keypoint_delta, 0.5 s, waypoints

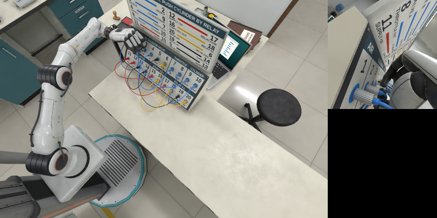R -165 713 647, 58 70 -42, 75 -65 -5, 0, tips 24 53 155, 26 79 157, 9 64 89, -15 61 79, -31 59 72. Base. Camera 892, -4 93 36, 100 5 0

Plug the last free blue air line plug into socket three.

R503502503495503501502497500t504524486i505477485m500500501r500500500l501500501 B500500500
